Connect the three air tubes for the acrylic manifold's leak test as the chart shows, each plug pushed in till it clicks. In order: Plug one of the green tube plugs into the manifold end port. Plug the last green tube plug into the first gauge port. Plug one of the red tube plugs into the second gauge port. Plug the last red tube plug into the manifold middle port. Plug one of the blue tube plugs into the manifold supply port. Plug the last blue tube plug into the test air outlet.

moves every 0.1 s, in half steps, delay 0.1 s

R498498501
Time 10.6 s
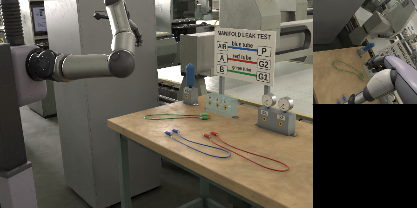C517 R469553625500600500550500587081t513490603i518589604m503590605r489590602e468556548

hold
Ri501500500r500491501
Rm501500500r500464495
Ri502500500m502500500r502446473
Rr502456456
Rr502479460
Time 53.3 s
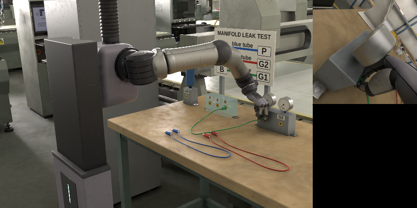C517 R602632619502600501557500418007t513529604i519549606m507547605r492537547e550556580

R496496499
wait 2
Rt500518493i499490496m498491495
Rt500502500i500499500m500499500
Rt500499500i500501500m500501500
Rt500498500i499502500m501502500
Rt499497499i500503499m500503499
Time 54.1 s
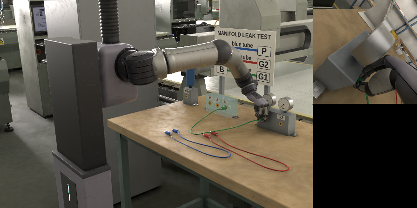C517 R601632619502600501558500418011t514527605i520551606m507549606r492537547e550555579

Rt499494499i500507499m500508499r500499502
Rt499490499i500510499m499512499r500498505
Rt499493500m499510500r500498505
Rm499505500r500499505
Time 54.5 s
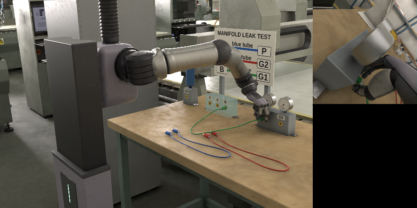C517 R601632619502600501558500418026t513520604i520558605m507558605r492535550e550555579

Ri500501500r500499504
R496486499m499500500
R490462497500498500500t500501500
R485440494500488500500r500500501
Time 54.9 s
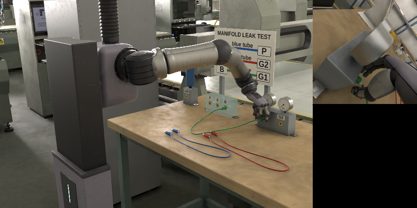C517 R601631619502600501558500418031t512517604i520561605m506561605r492534555e550555579

R475432494500468500500
R466432495500446500500
R458432495500428500500
R451438492498418501500
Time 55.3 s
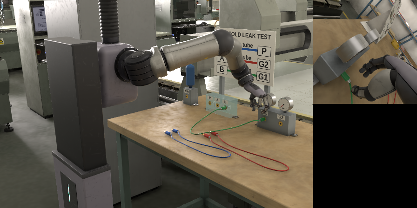C517 R598621618502600502573500431030t512518604i520561605m505561605r492534555e551546572

R439446489498412501500e493452394
R430462482498410501500
R419482473498410501500
R407504462498410501500
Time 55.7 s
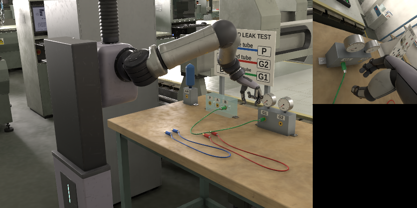C517 R588612615501600501597500475030t512518604i520561605m505561605r492534555e550537555

R391526453498410501500
R380542446500412500500
R376554441501414502500e467560367
R388560452501426502500e470568394
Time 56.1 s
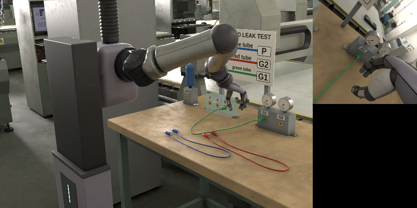C517 R571617607501600501596499527030t512518604i520561605m505561605r492534555e547538535

R418566475501448502500e488554445
R451558498500472500500e504532494
R477540508
hold
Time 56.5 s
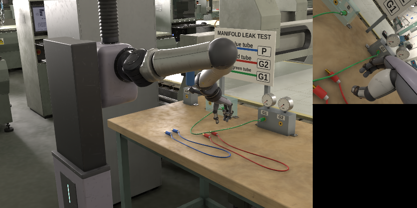C517 R558627602500600501585499553030t512518604i520561605m505561605r492534555e544547522

hold
R499500498501500502500
hold
hold
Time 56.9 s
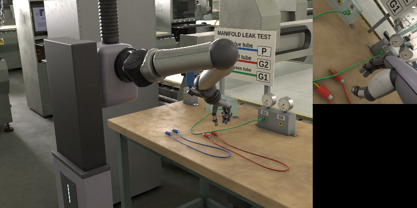C517 R557628603500600501584500554030t512518604i520561605m505561605r492534555e545548524

hold
R499498503
hold
R497506503
R492526503
R491542503
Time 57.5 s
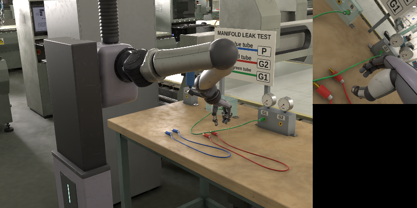C517 R557629603499600501584500554030t512518604i520561605m505561605r492534555e545548523

R492554503
R495552504
R497548503
R497538503
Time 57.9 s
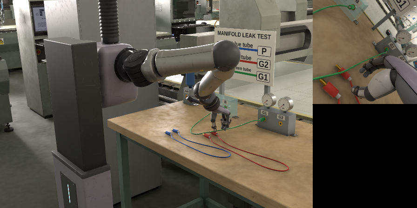C517 R556636603499600501584500554030t512518604i520561605m505561605r492534555e547550528

R494526508
R490516514
R488506521
R486502522
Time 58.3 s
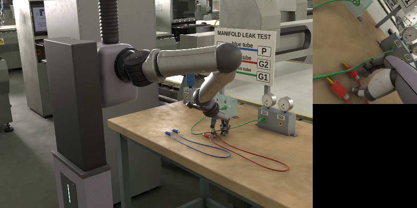C517 R555642604499600501584500554030t512518604i520561605m505561605r492534555e549552532

R488502519
R488502515
R492504509
R494506506t502499501
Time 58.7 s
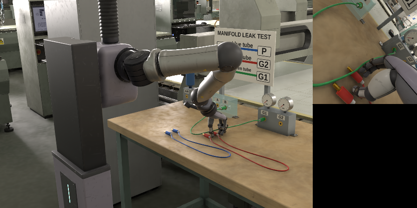C517 R554642607500600501584500554030t511518604i520561605m505561605r492534555e551552536

hold
Rt503499501m501500501
R498506501t504499501m500500501
Rt505499501
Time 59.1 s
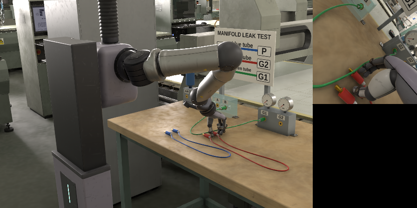C517 R553642608499600501584500554029t510519604i520561605m505561605r492534555e551552537

hold
Rt504504500i500497500m500497500
Rt503506500i500496500m500495500
Ri500496500
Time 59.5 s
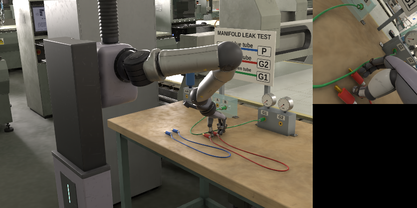C517 R553642608500600501584500554029t510519605i520560605m505560605r492534555e551552537

R498506501t502506500i500496500m500495500
R500504500t502507500i500496500m500495500
R501504502i500496500m500495500
Rt503508499i500496500m500495500
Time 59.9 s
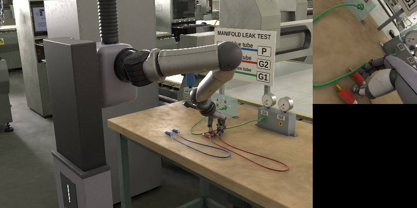C517 R553642607499600501584500554021t510521605i520555605m505554605r492534555e551552537

R501502502t503509499i500495500m500495500
Rt502509499i500495500m500494500
R501500502t501505500i500495500m500497500
R501500502t501505499i500499500m500498499
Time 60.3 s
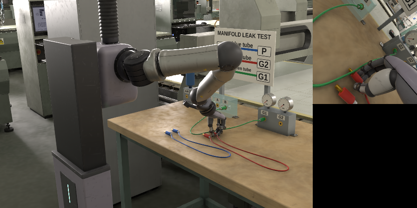C517 R553642608499600501584500554011t512526605i520550605m505548606r492534555e551552537

Rt502512496i499497498m500496497r500500499
R500500500t502519493i498493497m499492496r500500497
R502500495e497504486
R506498487t501512496i499494498m500493497e493506475
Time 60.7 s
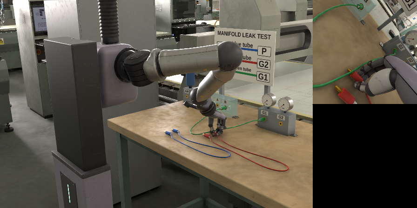C517 R553642608499600501584500554008t512528604i520550605m505548605r492534554e551552537

R511498477i499493498r500500498
R517494471r500500498
R521488469r500500498
R521482469
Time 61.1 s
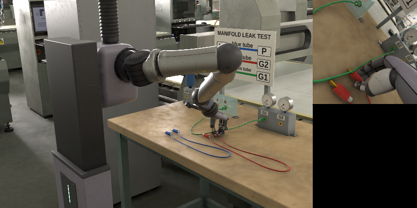C517 R555642605499600501584500554008t512528604i520549605m506548605r492534552e550552532

R517470475r500500498
R511458482
R504448488
R500446494r500501498
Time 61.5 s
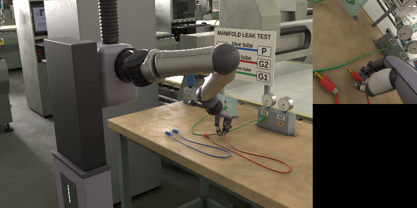C517 R559637600499600501584500554008t512528604i520549605m506548605r492534549e546551524

R499458498
hold
hold
Rr500501499
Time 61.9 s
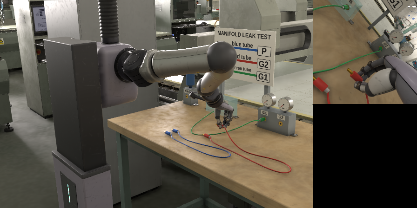C517 R559630599499600502584500554008t512528604i520549605m506548605r492535548e543549519

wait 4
R501500502
hold
hold
hold
R516484499499514503500e499496504
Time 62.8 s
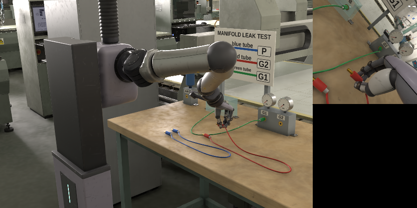C517 R559630599499600501584500554008t512528604i520549605m506548605r492536547e543549520

R535466498498530505500e501486508
R558446497497552510500e504470518
R573434496496566512500e507458532
R581430496496576514500e509450544
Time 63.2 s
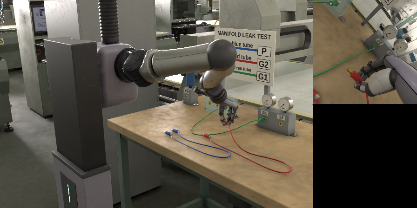C517 R564626598497600501591503541008t512528604i520549605m506548605r492536547e543547521

R583434495496580514500e511456549
R575450491497582516500t500513496
R567470486499582515500t500512496
R553496476501582516500
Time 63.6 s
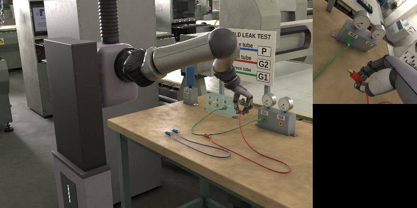C517 R577616597489599502599511498008t512528604i520549605m506548605r492536547e545540528

R543518464503582514500t501514495m499492496
R533546455505582515500t501516494i499493497
R525566449505582513500t502518493i499492496m499491495
R521574450506576513500i499492497
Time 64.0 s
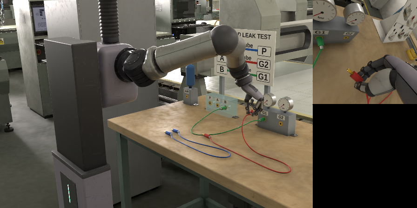C517 R586617592482598511586521453008t512528604i520549605m506548605r492536547e547539534

R519570457506570511500t502517494
R529554480505552509500
R541536503502534506500
R548520524501518502500
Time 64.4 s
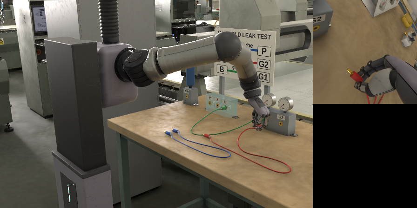C517 R590629586482596522558528423008t512528604i520549605m506548605r492536547e549545537

R548510534
R533504529
hold
Rt502514495i499494497m498492496r500501500
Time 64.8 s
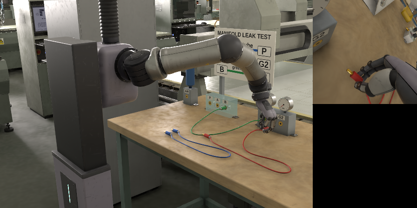C517 R598632590482596523551529419008t512528604i520549605m506548605r492536547e552547546

Rt501512496i499495498m498493497
hold
hold
Rt502512496
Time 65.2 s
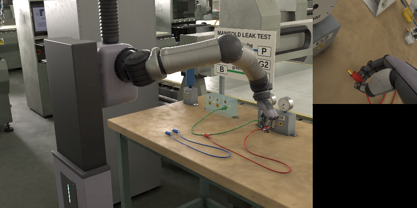C517 R598632591483596524551529419008t512528604i520549605m505548605r492537547e552547546

hold
R496498499
Rt502513496i499493498
Rt501514496
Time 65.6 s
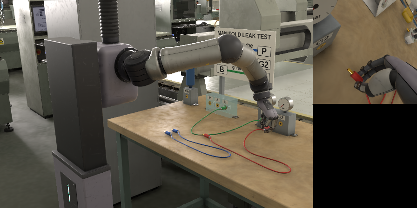C517 R598632591483596524551529419008t512528604i520549605m505548605r492537547e552547546

hold
Rt502515495
hold
Ri498493497m500492496
